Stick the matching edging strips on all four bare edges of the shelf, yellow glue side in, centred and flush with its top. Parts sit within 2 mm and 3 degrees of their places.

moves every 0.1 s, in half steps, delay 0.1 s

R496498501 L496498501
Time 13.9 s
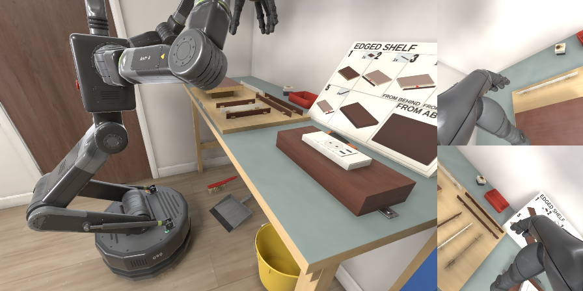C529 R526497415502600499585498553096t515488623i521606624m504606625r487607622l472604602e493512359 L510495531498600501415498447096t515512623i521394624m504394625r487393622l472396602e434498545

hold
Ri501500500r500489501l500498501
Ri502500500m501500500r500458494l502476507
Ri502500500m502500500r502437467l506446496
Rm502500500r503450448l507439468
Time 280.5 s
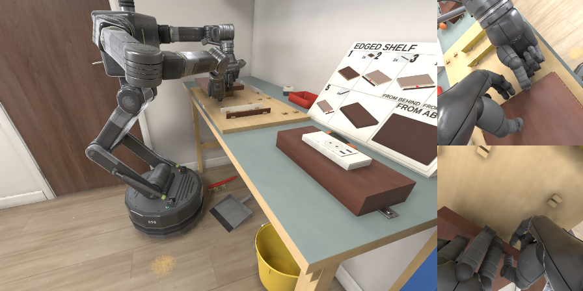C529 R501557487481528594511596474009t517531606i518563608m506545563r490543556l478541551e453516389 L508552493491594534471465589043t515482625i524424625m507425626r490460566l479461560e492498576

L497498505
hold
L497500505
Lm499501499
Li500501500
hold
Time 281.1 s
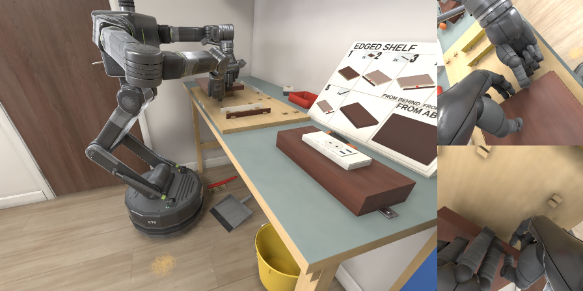C529 R501557487481528594511596474009t517531606i518563608m506545563r490543556l478541551e453516389 L508552493491594534471465589044t515482625i524423625m506423625r490460566l479461560e492498577

hold
L499498504
hold
Li500502500
Lm500502500
Rt500505498i501493496
Rt500502499i500497499
Rt500499500i500501500
Rt500498500
Rt500497501i500502500
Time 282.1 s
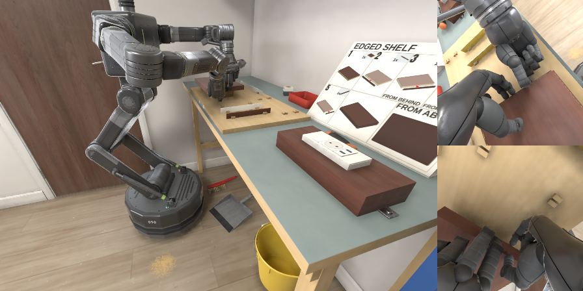C529 R501557487481528594511596474009t517530606i518563608m506545563r490543556l478541551e453516389 L508552493491594534471465589044t515482625i524424626m506424625r490460566l479461560e492498577

Rt500497500i500503500 Li500502499
Rm500499503r500499502l501499502 Lm501502500
Rm500498507r500497504l500499503
Rt501500500m500498507r500498506l501497504 Li500502500
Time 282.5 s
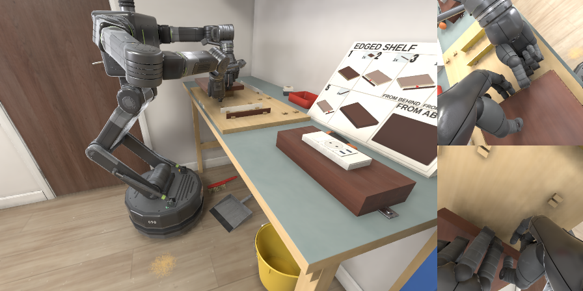C529 R501557487481528594511596474013t517527606i518566608m506544566r490541558l478541553e453516389 L508552494491594534471465589043t515482625i524424625m507424625r490460566l479461560e492498577

Rm500499507r500499504l501499505 Lm500502500
Rm500500505 L497498505
Rr500500502l500500503 Lm499502500
Rm500501502r500500502 L496498503
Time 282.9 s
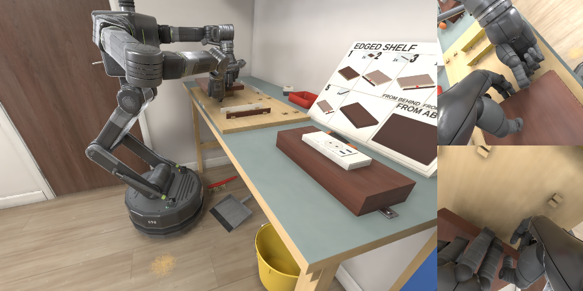C529 R501557487481528594511596474012t517528606i518566608m506543573r490540563l479539558e453516389 L508552494491594534471465589043t515482625i524424625m506424626r490460566l479461560e492498577

Ri499500499r500500502l500500502
Rr500500502 L498498502504500501500i499502500
Rr500500502 L498498502513500503500
L498496500517500505500
L498496500520500506500
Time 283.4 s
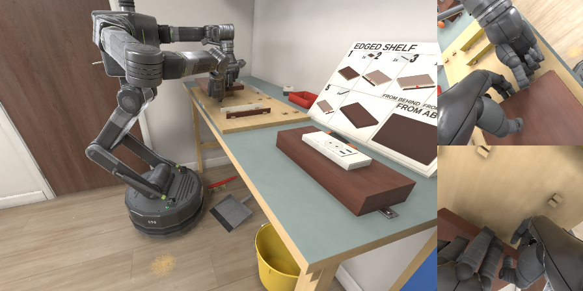C529 R501557487481528594511596474013t518528606i517566607m506544574r490540566l479539559e453516389 L508552493490592539472460587043t515482625i523424625m506424626r490460566l479461560e493497573

L498496502517500505500i500503500
L497498507
R496498503 Lm500503499
hold
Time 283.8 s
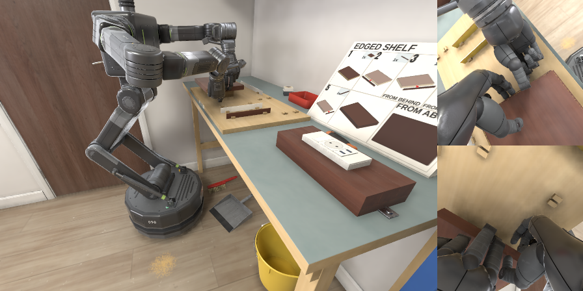C529 R501557487481528594511596474013t518528606i517566607m506544574r490540566l479539559e453516389 L508552493488588546473452584044t515482625i524424626m506423626r490460566l479461560e493496569

hold
hold
hold
R500492490 L500490500
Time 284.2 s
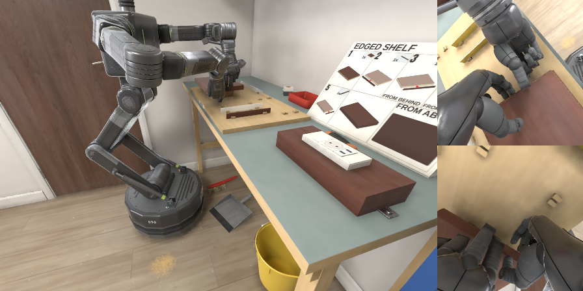C529 R500557487481528594511596474013t518528606i517566607m506544574r490540566l479539559e453516389 L508552493488588546473452584044t515482625i524424626m506424625r490460566l479461560e493496569

R502484479498500500500 L503480495
R503468477494502499500 L503462495500496500500
R504450479487502497500 L504448499500490500500
R506430480478500494500 L508442509502478500500i500499500m500499500
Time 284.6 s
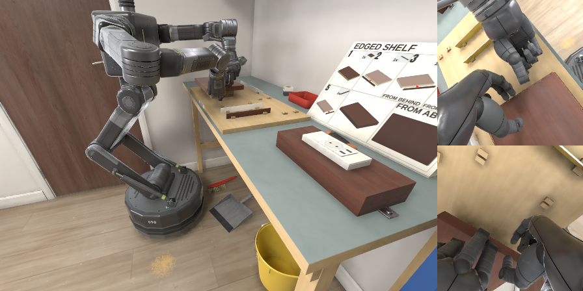C529 R501552483482531593511595470013t518528606i517566607m506544574r490540566l479539559e452513387 L509546493486588546471452583041t515482625i523427625m506427625r490460566l479461560e493493568

R512420477468498494500t500502500i500499500 L512446518504462501500i500498500m500498500
R522420467456494493500t500502499i500498499 L520456527504444501500
R535430454447492490500t500501500i500499500 L525470534504430501500e497474517
R550446437436492487500t500502499i500498499 L530476539506418499500e496476521
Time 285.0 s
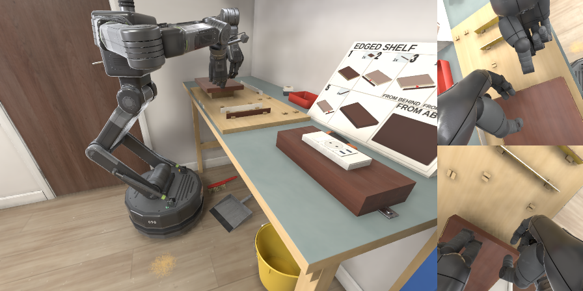C529 R506539475482556581517583447011t518529606i518565607m506544574r490540566l479539560e458501390 L512538496471586541446449567043t515482625i523425625m506425625r490460566l479461560e493488570

R559466420430492486500t500504499i500496499m500500497r500500497l500500498 L531480543506414499500e495474524
R565484407428494486500t500499501i500501501m500499500r499500500l501500500 L532478545504414497500
R567500397428496486500t500498501i500501501m500500501r500500501l500500501 L534478548504412497500
R564518393430498486500t500498501l500500501 L536478548501412496500
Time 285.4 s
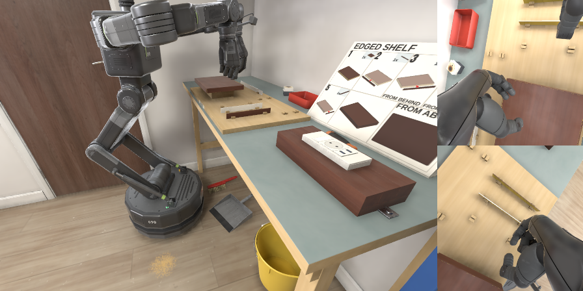C529 R518536458486587547526549417009t518530606i518565608m506543574r490540565l479539559e464491396 L519534503453586521418449525043t515482625i523425625m506425625r490460566l479461560e492483575

R560530394434498485500 L538476547501412494500
R551542402440500486500e513492516 L539476549500414492500e490480529
R543550413448500486500 L537474552500414490500e488478529
R531560434461502490500 L538474554498414488500e490480531
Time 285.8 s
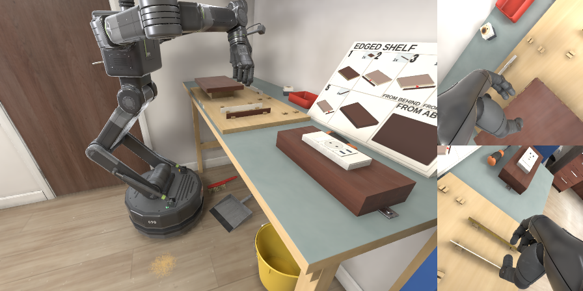C529 R528543439494599514530515406010t518529606i518565608m506544574r490540566l479539560e466489399 L526530510452588496414452480043t515482625i523425625m506425625r490460566l479461560e490481580

R520566459474500493500 L535474550498420488500
R508548480485500495500 L523482534498446492500
R501522494493500497500
L501498504500496500500
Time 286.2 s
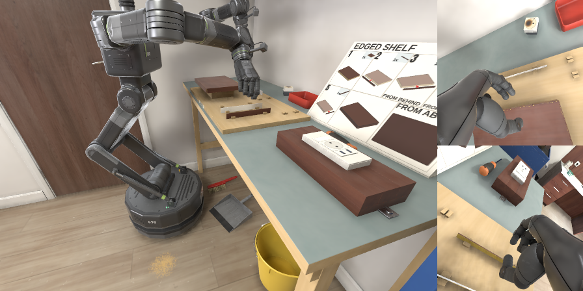C529 R532553431498600498529498404010t518529606i518565608m506544574r490540566l479539560e468492401 L534527518464590475429457445043t515482625i523425625m506425625r490460566l479461560e489478585

hold
hold
Rt500499501i500501502m500500501
Rt500493509i499509511m500499510
Rt500480516i500523517m498512532
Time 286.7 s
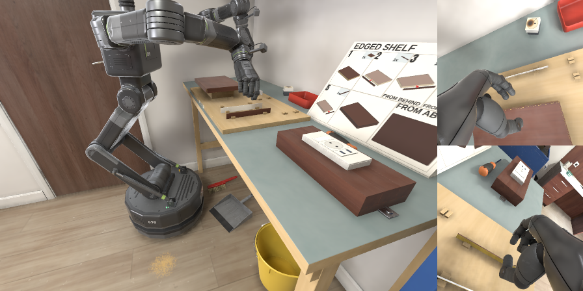C529 R532553431499600498529498404013t518527609i517568612m506543577r490540566l479539560e468492401 L534527518464590475429456445043t515482625i523425625m506425625r490460566l479461560e489478585

Rt499469516i504534513m499542547
Rt498468507i505529504m500555538
Rt498479500i506516499m502544516
Rt499490498m502522501
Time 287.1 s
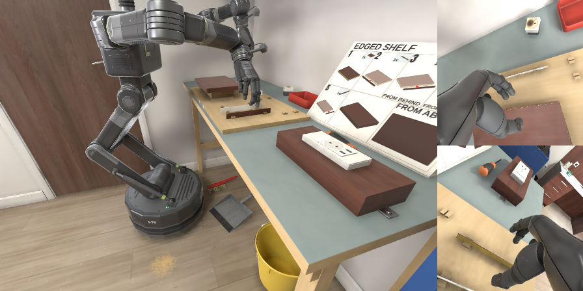C529 R532553431499600498529498404092t516492624i522604624m506594626r490540566l479539560e468492401 L534527518464590475429456445043t515482625i523425625m506425625r490460566l479461560e489478585

Rt499496499i502501500m501512499
hold
Li500499500
Lt499504501i499493502m500506497
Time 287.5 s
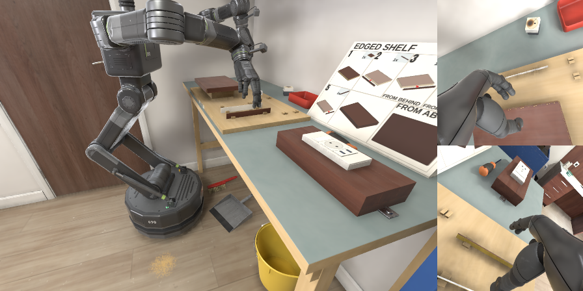C529 R532553431499600498529498404096t515488623i524605624m506605625r490540566l479539560e468492401 L534527518464590475429456445043t515482625i523425625m506425625r490460566l479461560e489478585

Ri500501500 Lt500514501i497483501m499521485
Lt500523500i495477500m499530465
Lt500524498i494481498m500523458
Lt500517497i495487497m501510468
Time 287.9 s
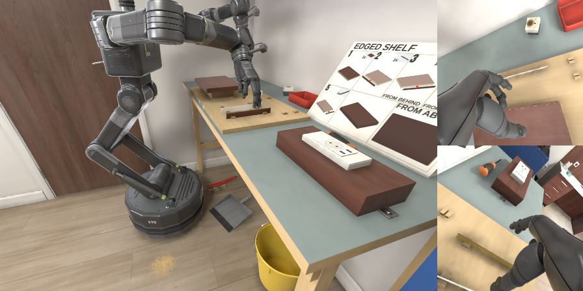C529 R532553431499600498529498404096t515488623i524606624m506606625r490540566l479539560e468492401 L534527518464590475429456445062t515505625i518400626m505455590r490460566l479461560e489478585

Lm501502488
Lm501500495
Lm500500497
hold
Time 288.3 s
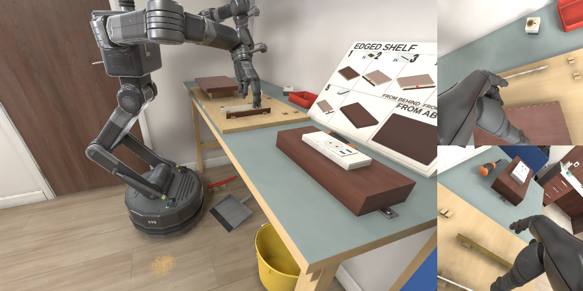C529 R532553431499600498529498404096t515488623i524606624m506606625r490540566l479539560e468492401 L534527518464590475429456445071t515513623i516396624m506457575r490460566l479461560e489478585

hold
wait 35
R498504502t500511501i500494501m500494500
R500508502t500516501i500489501m500488500
R500512502t500516501i500489500m500487500
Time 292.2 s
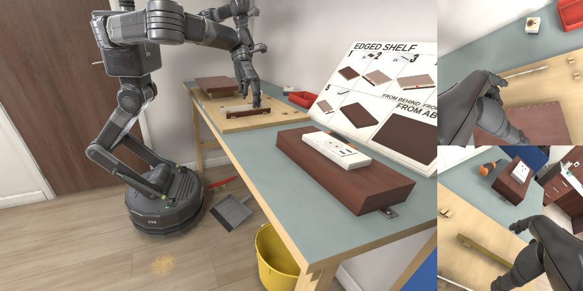C529 R532554431499600498529498404087t515498624i524599627m506600625r490540566l479539560e468493401 L534527518464590475429456445071t515513623i516396624m506457574r490460566l479461560e489478585

R499512504t500514500i500493499m500487500
R497514505t500514500i500492499m500488500
R498514502t500513500i500488500m500488500
R498522500t500512500i500488500m500488500
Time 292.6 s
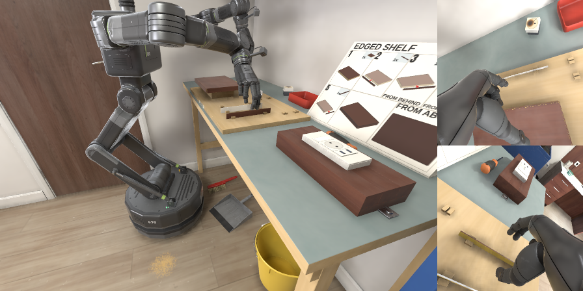C529 R532557432499600498529498404055t515515624i524586625m506583625r490540566l479539560e469494402 L534527518464590475429456445071t515513623i516396624m506457574r490460566l479461560e489478585

R498530502t500510500i500488500m500488500
R496532503500498500500t500508500i500488500m500488500
R498524502t500507500i500488500m500489500
R498512500t500502500i500493500m500495500
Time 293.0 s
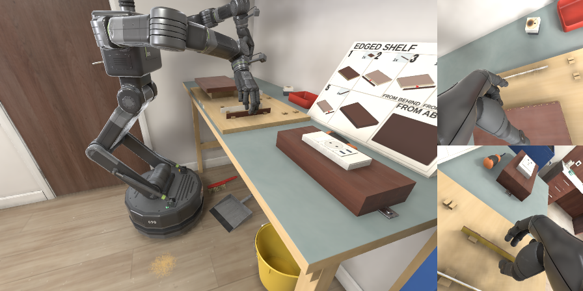C529 R532563432498600498530498405028t515526624i524570626m506568625r490540566l479539560e469497402 L534527518464590475429456445071t515513623i516396624m506457574r490460566l479461560e489478585

Rt500502500i500495500m500496500
Ri500498500m500499500
Rt501507498i500496499m500496499r500500498l500500498
Rt500501500i500499500m500499500r499500500l501500500
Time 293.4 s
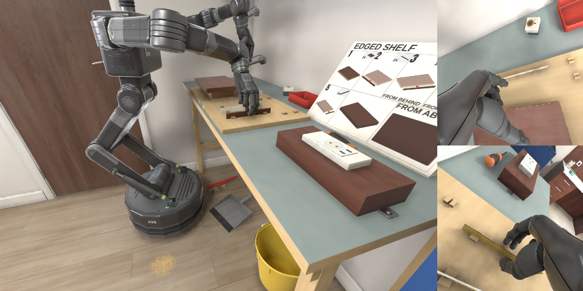C529 R532564432498600498530498405023t515528624i524566625m506565625r490540566l479539560e469497402 L534527518464590475429456445071t515513623i516396624m506457574r490460566l479461560e489478585

Rt500504499i500497499m500498499r500500499l501500500
R496498499t500498500i500501500m500501500r500500501l500500501
R496500499t500499501i500500501m500501501
Ri500501501m500501501
hold
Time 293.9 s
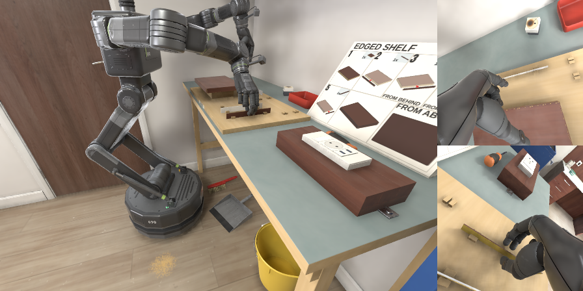C529 R532564431498600498530498405020t515530624i524565626m506564625r490540566l479539559e469497402 L534527518464590475429456445071t515513623i516396624m506457574r490460566l479461560e489478585

Rt500502500i500496500m500497500
Rt500506500i500494500m500495500
Ri500494500m500495500
Rt500505500i500493500m500495500
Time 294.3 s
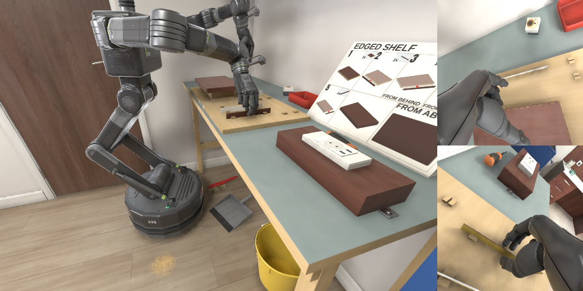C529 R532564431498600498530498405015t515531625i524561626m506562625r490540566l478539560e469497402 L534527518464590475429456445071t515513623i516396624m506457574r490460566l479461560e489478585

Rt500505500i500493500m500495500
Rt500505500i500493500m500495500
Rt500505500i500495499m500494500
Rt500506500m500495500
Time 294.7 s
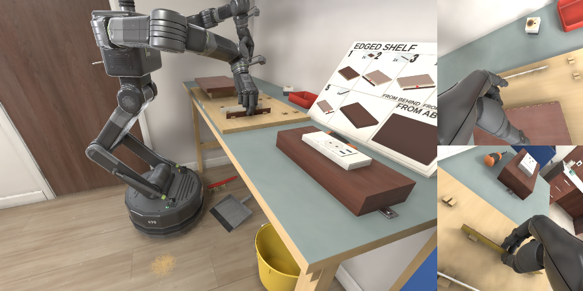C529 R532564431498600498530498405001t515538625i524553627m506555626r490540566l478539560e469497402 L534527518464590475429456445071t515513623i516396624m506457574r490460566l479461560e489478585

Rt500505498i499495498m500499499
Rt501509496i498493497m499498497r500500497l501500498
R498498500t501512495i498492497m499496497
Rr500500497l501500497
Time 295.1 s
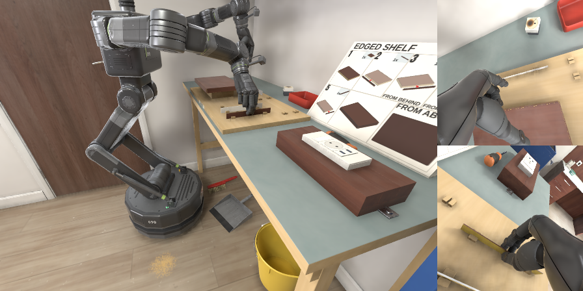C529 R532564431498600498530498405000t515539624i524552626m506553625r490540565l479539558e469497402 L534527518464590475429456445071t515513623i516396624m506457574r490460566l479461560e489478585

Rr500500497
Rm500497498r500500497l501500498
Rr500500497l500500498
hold
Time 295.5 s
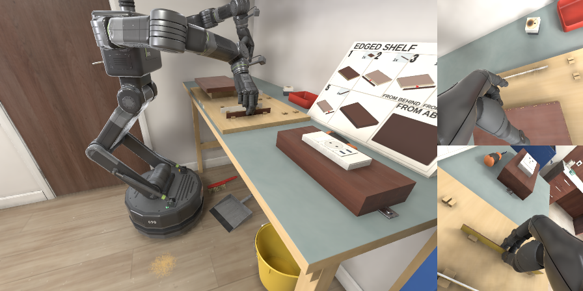C529 R532564431499600498530498405000t515539624i525552626m506553624r490540561l479539556e469497402 L534527518464590475429456445071t515513623i516396624m506457574r490460566l479461560e489478585

R498488500r500500497l500500498 Lt500495501i499505501
R500470500 Lt500489501i499511501
R500444502500496500500m500497499r500501498l500501498 Lt500487501i500512500
R499420506502486500500 Lt500488499
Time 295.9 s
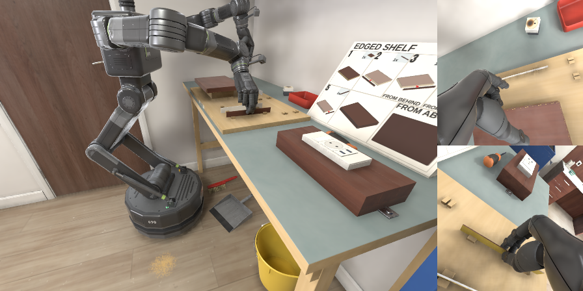C529 R532562431499600498530498405000t515540624i525552626m506553624r491540558l479539553e469496402 L534527518464590475429456445063t515507624i515403626m506457574r490460566l479461560e489478585

R496404511504472499500 Lt500489493i500508490
R495394515504456499500r499501499l500501499 Lt500487485i500512483
R494400522504442501500 Lt501490484i501511484
R493408528504430499500 Lt501491489i501509491
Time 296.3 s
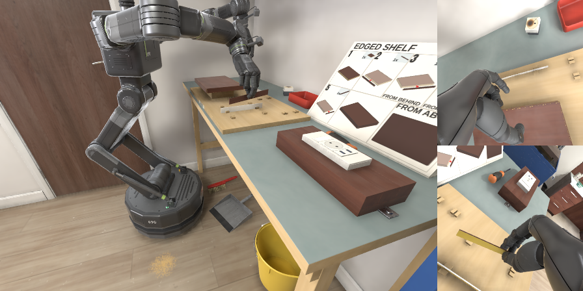C529 R532543433499600500550500413000t515540624i525551625m506554625r490541557l478541552e463486396 L534527518464590475429456445034t515487614i515421612m506457574r490460566l479461560e489478585

R488424533502424498500t502511496r500501499l500501499 Lt501491496i501505499
R481440535501422496500 Lt500497499i500501499l500500499
R473456536499420496500 Lt500499500i500502500l501500500
R465470540499420494500 Lt500498499i500504499
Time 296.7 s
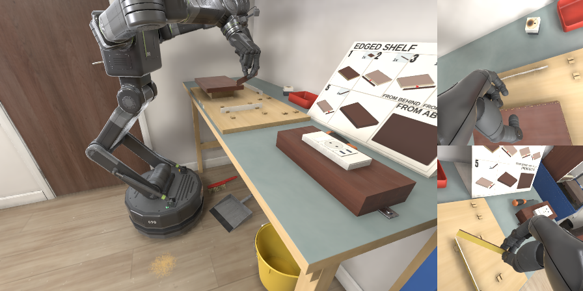C529 R529530440500600501585500448000t515540624i525551625m506554625r490542556l478542551e455483389 L534527518464590475429456445023t516480607i516426608m506457574r490460566l478461559e489478585

R458484545498422490500
R453500548497422486500 Lt500497500i500502500
R447518552497422484500 Lt501500500
R442536555498422482500e448528468 Lt501497499i501504499m500500499r500500499l500499499
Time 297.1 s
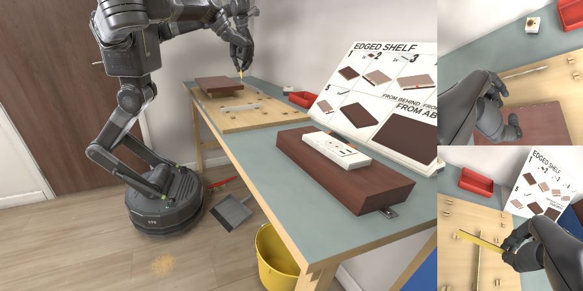C529 R522527447506600500599494492000t515540624i525551625m506554625r490542556l478542551e448485384 L534527518464590475429456445019t516478606i517430607m506457574r490460566l479461560e489478585

R450538545499438484500 Lt500501500i500501500m500499500r500499500l500499500
R470522524500468490500 Lt500497499i501503499m500500499r500500499l500500499
Lt500500501i500498501m500500501r500500501l500500501
hold
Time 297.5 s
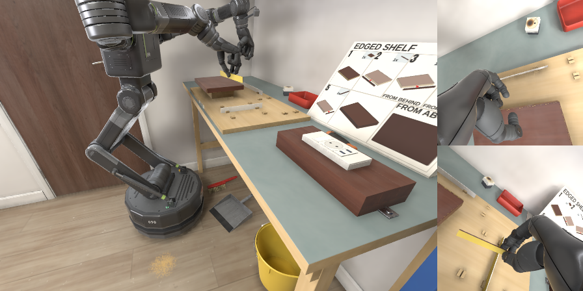C529 R513533454516599503593484532000t515540624i525551625m506554625r490542556l478542551e440489379 L534527517464590475429456445016t517476606i518432607m506456573r490460565l479461559e489479585

Li499498501
hold
hold
B500499502
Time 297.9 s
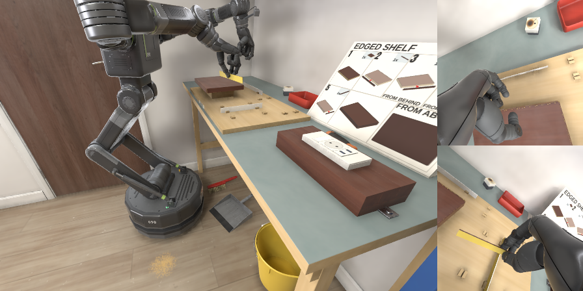C529 R513533454516599503593484532000t515540624i525551625m506554625r490542556l478542551e440489379 L534527518464590475429456445018t517476607i517430608m506457574r490460566l479461560e489479585

R498498502 B500498508
Rt503511496m499495497r500501500 B499495516
B498492525
B498489534
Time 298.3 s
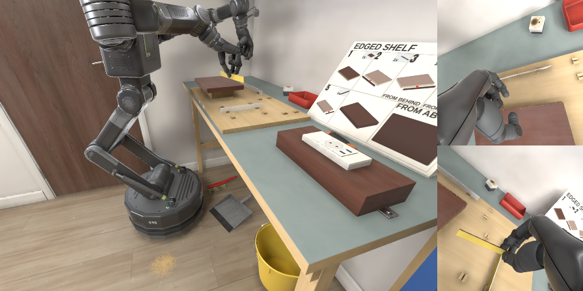C529 R515533457515599504592484535000t515540624i525551625m506554625r490543556l478542551e443489379 L533527521465590474431456443018t517476607i517430608m506457574r490460566l479461560e487479586

B498486542
B498484550
L498498500 B498482557
B498480562
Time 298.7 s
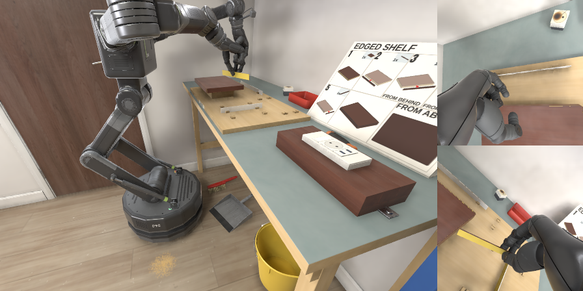C529 R520533467515599506586484548000t515540624i525551625m506553624r490543556l478542551e462489379 L528527533469590469440456433018t517476607i517430608m506457574r490460566l479461560e472479591

B497478569
B497477574
B497475577
B497474581
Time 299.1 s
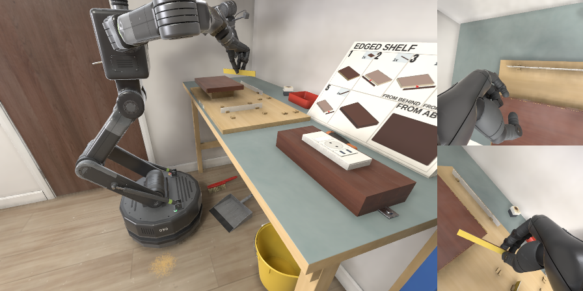C529 R524533484513599509574484566000t515540624i525551625m506553624r490543556l478542551e487489385 L518527550477590463456456422018t517476607i517430608m506457574r490460566l479461560e451479594

B497474583
B498473585
B498473584
B497473585
